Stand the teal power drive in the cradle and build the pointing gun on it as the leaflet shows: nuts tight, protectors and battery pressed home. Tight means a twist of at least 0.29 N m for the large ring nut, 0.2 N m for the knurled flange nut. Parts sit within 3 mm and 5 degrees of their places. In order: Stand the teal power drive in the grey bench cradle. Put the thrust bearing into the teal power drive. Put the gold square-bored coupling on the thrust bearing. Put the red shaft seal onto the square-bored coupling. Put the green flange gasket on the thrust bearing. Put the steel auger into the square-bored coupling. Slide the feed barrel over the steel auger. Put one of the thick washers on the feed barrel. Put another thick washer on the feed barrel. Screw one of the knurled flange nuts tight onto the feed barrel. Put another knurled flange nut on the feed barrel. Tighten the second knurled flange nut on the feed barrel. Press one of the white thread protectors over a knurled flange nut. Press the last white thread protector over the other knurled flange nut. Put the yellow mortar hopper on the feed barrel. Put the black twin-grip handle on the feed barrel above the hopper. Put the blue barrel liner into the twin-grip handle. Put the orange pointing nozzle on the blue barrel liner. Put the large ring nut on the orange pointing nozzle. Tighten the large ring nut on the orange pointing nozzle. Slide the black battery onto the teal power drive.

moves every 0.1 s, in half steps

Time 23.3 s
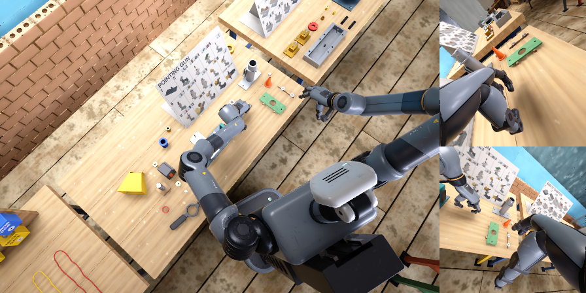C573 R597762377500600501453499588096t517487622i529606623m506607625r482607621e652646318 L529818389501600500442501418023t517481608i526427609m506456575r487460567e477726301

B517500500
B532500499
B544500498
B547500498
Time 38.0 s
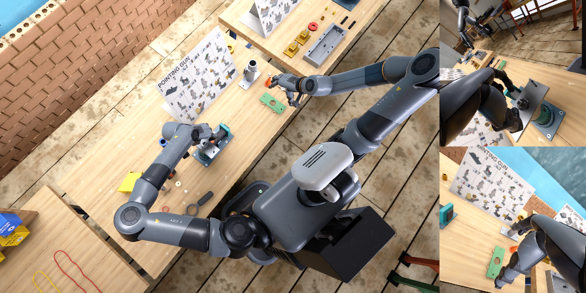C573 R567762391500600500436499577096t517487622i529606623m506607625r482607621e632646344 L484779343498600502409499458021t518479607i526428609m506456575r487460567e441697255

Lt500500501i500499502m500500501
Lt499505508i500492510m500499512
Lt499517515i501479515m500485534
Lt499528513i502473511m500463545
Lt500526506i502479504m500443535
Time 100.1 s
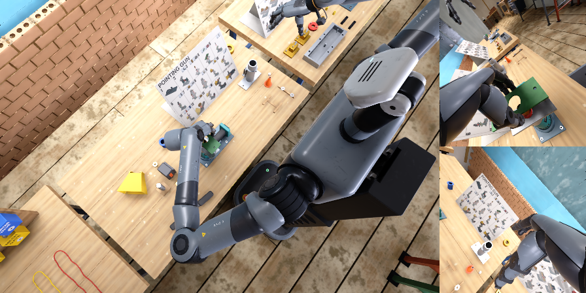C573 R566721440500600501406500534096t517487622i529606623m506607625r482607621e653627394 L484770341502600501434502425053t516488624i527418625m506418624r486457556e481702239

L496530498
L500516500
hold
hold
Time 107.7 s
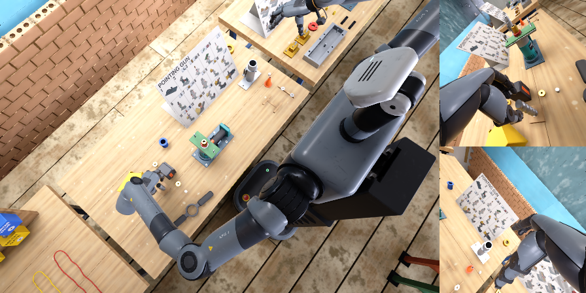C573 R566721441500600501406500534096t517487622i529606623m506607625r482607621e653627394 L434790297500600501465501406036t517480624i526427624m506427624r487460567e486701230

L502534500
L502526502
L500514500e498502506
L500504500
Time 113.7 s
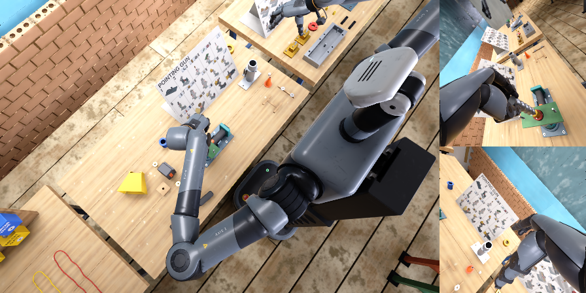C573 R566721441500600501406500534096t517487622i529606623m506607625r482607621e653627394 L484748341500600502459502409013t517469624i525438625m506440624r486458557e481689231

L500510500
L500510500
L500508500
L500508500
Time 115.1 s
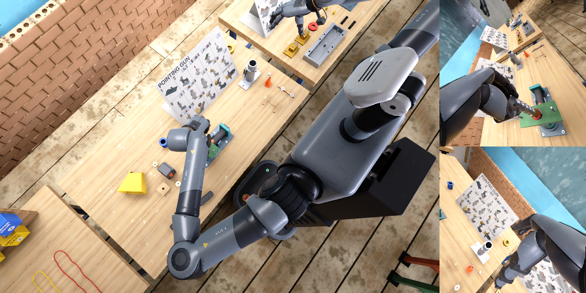C573 R566721441500600501406500534096t517487622i529606623m506607625r482607621e653627394 L484752341500600502459502409014t517469624i525438625m506440625r486458557e481691231

Lt500495499i500503499m500502499
Lt500501500i500499500m500499500
Lt500501500
Lt500501500i500498500m500498500
Lt500502500i500498500m500498500
Lt500505500i501494500m500494500r500500501
Lt500508500i501492500m500492500r500501505
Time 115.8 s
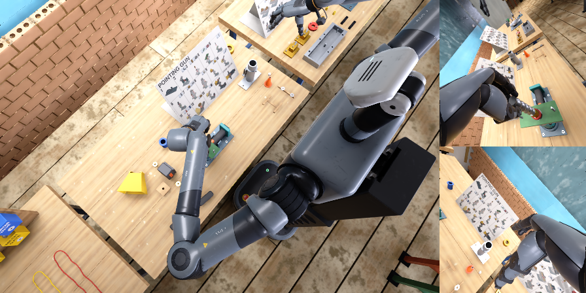C573 R566721441500600501406500534096t517487622i529606623m506607625r482607621e653627394 L484752341500600502459502409022t516473624i525434625m506436625r486458557e481691231

Lt500505500i501494500m500493500r500502506
Lt500502500r500502507
Lr500501505
Li500501500
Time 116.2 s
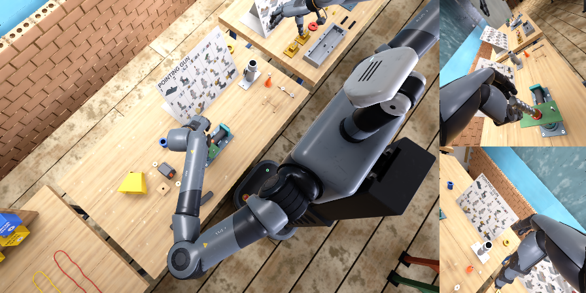C573 R566721441500600501406500534096t517487622i529606623m506607625r482607621e653627394 L484752341500600502459502409033t516478624i526428625m506429625r487460565e481691231

L500498498r500500502
L500486498
L502472500
L502458504
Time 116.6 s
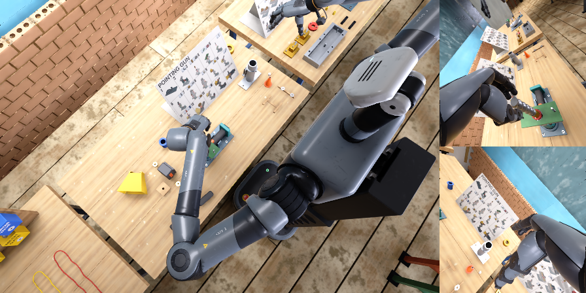C573 R566721441500600501406500534096t517487622i529606623m506607625r482607621e653627394 L484749341500600502459502409032t516478624i526429625m506429625r487460567e481689231

L504450510t500501500i500499500m500499500
L512466526500498500500t500506500i501493500m500493500
L522490544500496498500t500512500i501488500m500488500
L530512564500494498500i501489500m500489500
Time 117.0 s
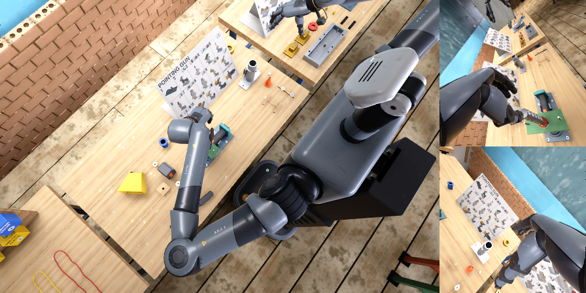C573 R566721440500600501406500534096t517487622i529606623m506607625r482607621e653627394 L487742346501600502461502408044t516483624i526423625m506422625r487460567e479690235

L538522580500492500500
L542528588500492502500
L544528590502494502500
L544528588502494500500
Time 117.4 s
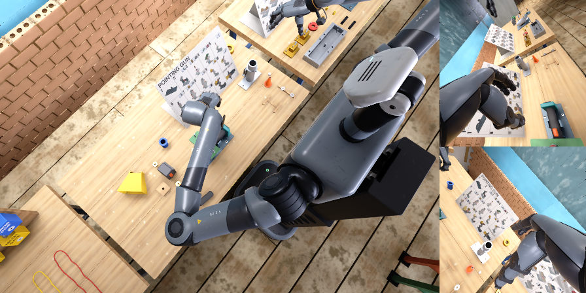C573 R566721441500600501406500534096t517487622i529606623m506607625r482607621e653627394 L495747365500600501466501406057t516490624i527416625m506416625r487460567e476703253

L544528588500492500500
L544530588500492500500
L544530588502492502500
L544528590502492502500
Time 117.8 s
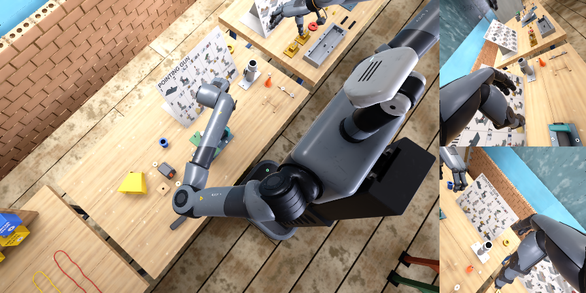C573 R566721441500600501406500534096t517487622i529606623m506607625r482607621e653627394 L504753384501600501471501404057t516490624i527416625m506416625r487460567e479712273

L544528588502492500500
L544530588502492500500
L542530588502492500500
L542528588502492500500
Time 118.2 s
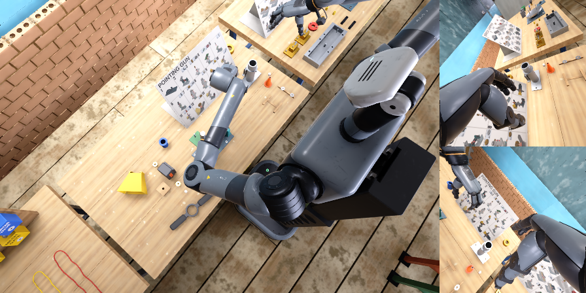C573 R566721441500600501406500534096t517487622i529606623m506607625r482607621e653627394 L513760404501600500477501403057t516490624i527416625m506416625r487460567e487716293

L542530588502492502500
L540536584502492502500
L538544574502492500500
L526552554502494500500
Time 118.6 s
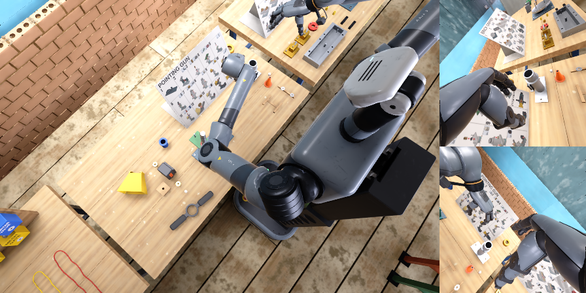C573 R566722441500600501406500534096t517487622i529606623m506607625r482607621e653627394 L522768422501600500483500402057t516490624i527416625m506416625r487460567e498717310

L514556530502496500500
L504548512
L500534502
L498518498
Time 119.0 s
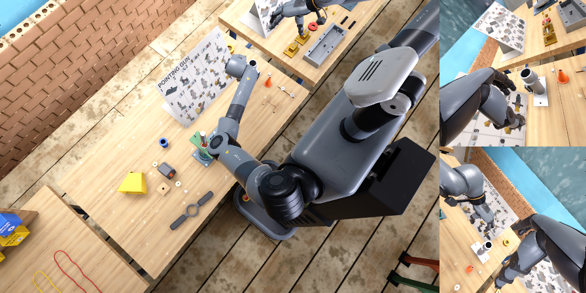C573 R566721441500600501406500534096t517487622i529606623m506607625r482607621e653627394 L524777426501600500484501401057t516490624i527416625m506416625r487460567e505718314

hold
hold
hold
L500500500 B502500496
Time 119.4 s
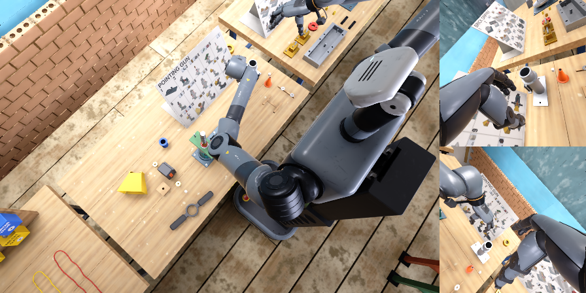C573 R566721441500600501406500534096t517487622i529606623m506607625r482607621e653627394 L524778426501600501484501401057t516490624i527416625m506416625r487460567e505718314

B508500482
R500500500 B515499463
L500502504 B521499448
R502504508 B523499445
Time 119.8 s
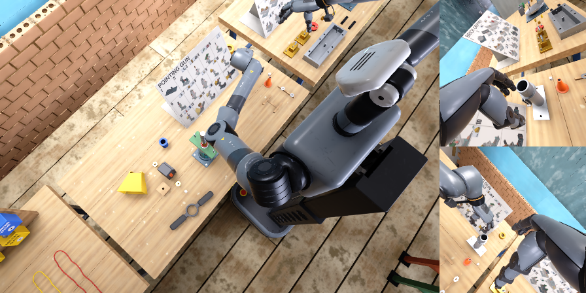C573 R577721447500600501410500544096t517487622i529606623m506607625r482607621e657627392 L534778437501600501473501404057t516490624i527416625m506416625r487460567e502718326

L504502504 B521499451
B515499465
R500496492 L500496496 B507500485
R498494490 L496496492
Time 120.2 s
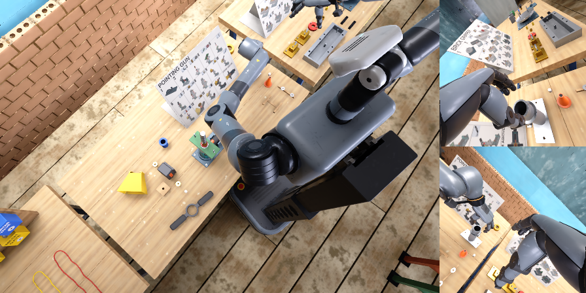C573 R587722452500600500415500552096t517487622i529606623m506607625r482607621e662627388 L543779446501600500465500406057t516490624i527416625m506416625r487460567e501718340

hold
L498498498
hold
hold
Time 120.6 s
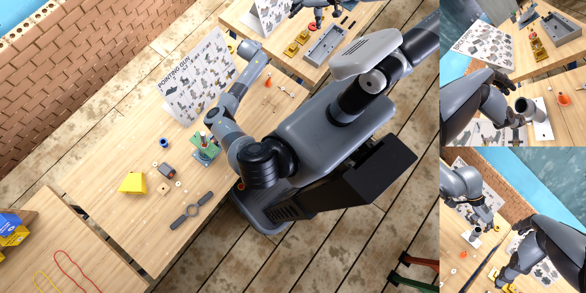C573 R585721451500600501414500552096t517487622i529606623m506607625r482607621e661627389 L541778445501600501465501406057t516490624i527416625m506416625r487460567e501718339

hold
hold
hold
hold
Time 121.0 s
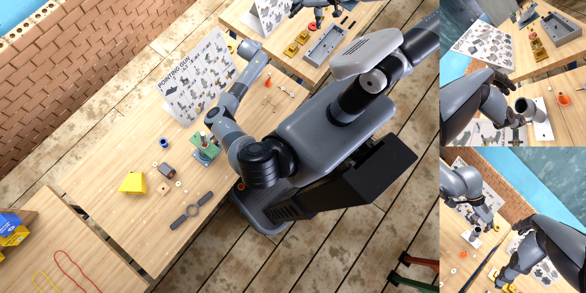C573 R585721451500600501414500552096t517487622i529606623m506607625r482607621e661627389 L541778445501600501465501406057t516490624i527416625m506416625r487460567e501718339

L500514502
L500530502
L500540500
L500540500
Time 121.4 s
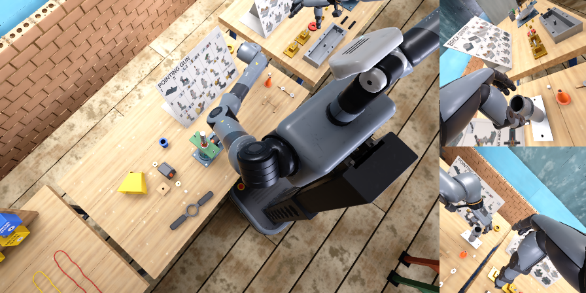C573 R586721451500600501414500552096t517487622i529606623m506607625r482607621e661627389 L541785446501600500465501406057t516490624i527416625m506416625r487460567e503719340

L500534498
L500528498e506496506
L500516500
L498504502500500502500
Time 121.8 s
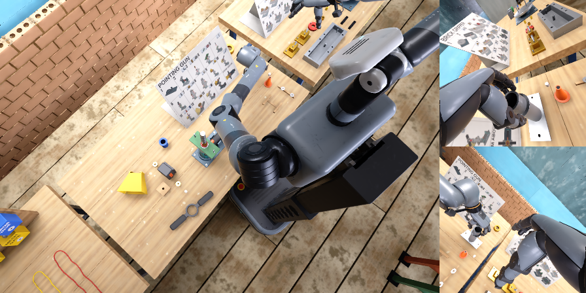C573 R586721451500600501414500552096t517487622i529606623m506607625r482607621e661627389 L542790446501600500465501406057t516490624i527416625m506416625r487460567e505719341

hold
Lt500496500m500503500
Lt500494500i500503500m500505500
Lm500505500
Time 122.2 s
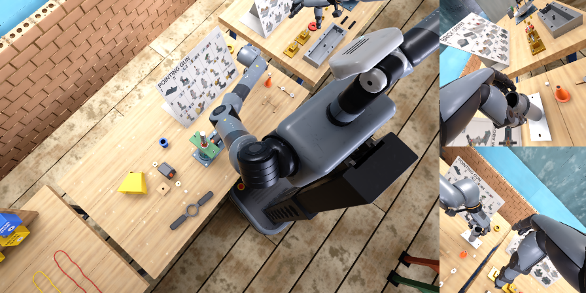C573 R586721451500600501414500552096t517487622i529606623m506607625r482607621e661627389 L542790446500600500465500406050t516486624i527418625m506420625r487460567e505719341

Lt500496500m500505500
Lt500496500i500504500m500505500
Li500504500m500505500
Lt500496500i500505500m500505500
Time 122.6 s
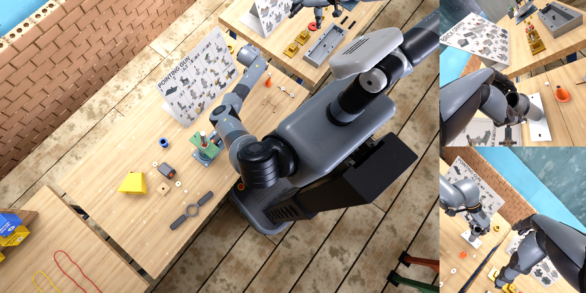C573 R586721451500600501414500552096t517487622i529606623m506607625r482607621e661627389 L541790446500600500465500406041t516482624i526422625m506425625r487460567e505719341

Lt500496500i499507500m500505500
Lt500496500i499507500m500500499
Lt500499499i500503499m500502499
L500500498t501487497i499507498m500507498r500500499
Lt502477494i499511497m500512497r500500497
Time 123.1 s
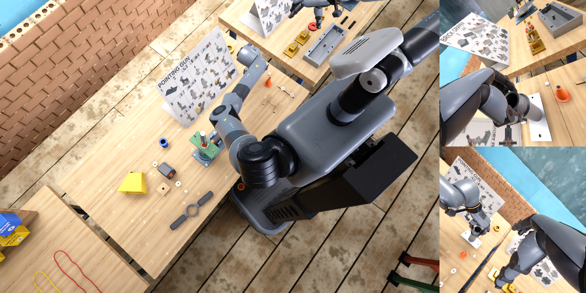C573 R586721451500600501414500552096t517487622i529606623m506607625r482607621e661627389 L542790446500600500465500406037t516480624i526426625m506427624r487460566e505719341

Lt502476494i499512498m500512497
Lr500500497
Lt503477494i499512497r500500497
Li499512497r500500497
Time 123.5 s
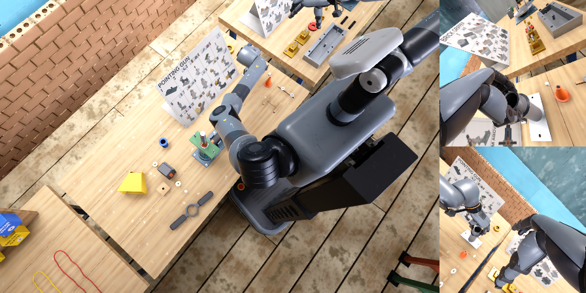C573 R586721451500600501414500552096t517487622i529606623m506607625r482607621e661627389 L542790446500600500465501406035t516479623i526427625m506428625r487460562e505719341

Lr500500497
hold
Lr500499497
hold
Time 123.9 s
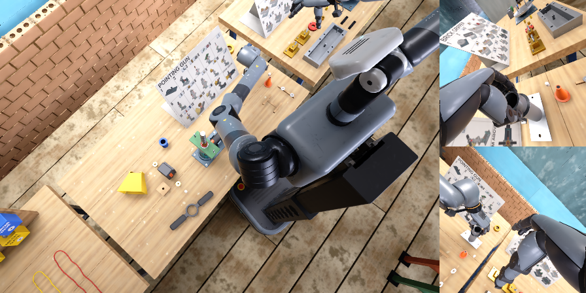C573 R586721451500600501414500552096t517487622i529606623m506607625r482607621e661627389 L541790446500600500465501406035t516479623i526427625m506428625r487459559e505719341

hold
Lr500499499
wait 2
L500486500
L498476500
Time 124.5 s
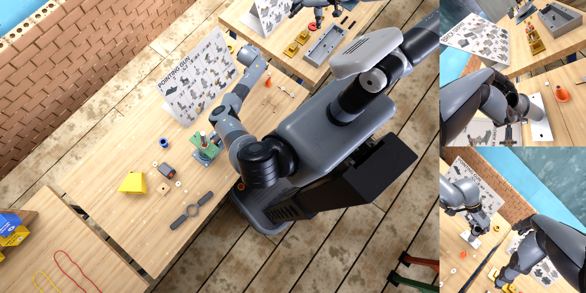C573 R586722451500600501414500552096t517487622i529606623m506607625r482607621e661627389 L542788446500600500465500406035t516479623i526427625m506428625r487458557e505719341

L500472500t503475493i499513497m500512496r500499499
L498476498t503472492i499514497m500514495
L500484500t504469490i499516496m500515494
Lt504468490i499517496m500516494
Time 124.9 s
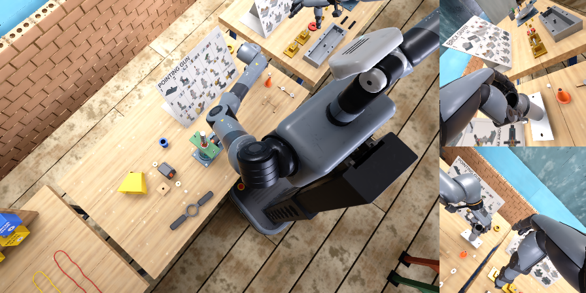C573 R585721451500600501414500552096t517487622i529606623m506607625r482607621e661627389 L541785446500600500465501406035t517479623i526427625m506428624r486457556e503718340

hold
hold
L500496498 B499500501
B493500507
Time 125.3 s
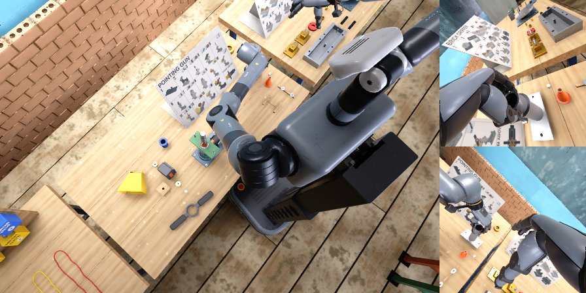C573 R585722451500600501414500552096t517487622i529606623m506607625r482607621e661627389 L541785446500600500465500406035t516479623i526427625m506428624r486457556e503718340

B482500517
L502496496500500500500 B469499530
R504494490 L504492492 B457498542
L502490490 B448497550
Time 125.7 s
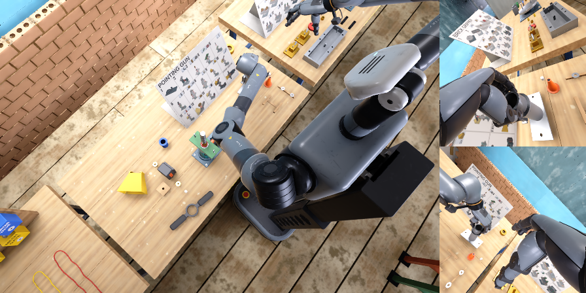C573 R581722440500600500410500543096t517487622i529606623m506607625r482607621e663627385 L538785430501600500475500403035t516479623i526427625m506428624r486457556e509718325

R502496490 B442497554
B439497556
B437497557
B440497555
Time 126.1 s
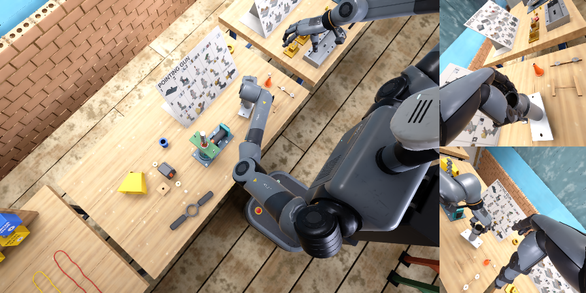C573 R578722418500600501404500527096t517487622i529606623m506607625r482607621e667627379 L537785401501600500492500400035t516479623i526427625m506428624r486457556e525718293

L502498500 B446497550
B453498542
B463498532
B476499520
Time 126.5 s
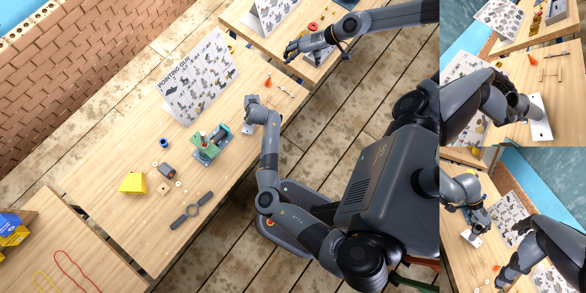C573 R578721402500600501401499515096t517487622i529606623m506607625r482607621e671627375 L539784380500600501504501400035t516479623i526427625m506428624r486457556e542718270

R496502506 L498502506 B489499508
R496504508
R496504506
hold
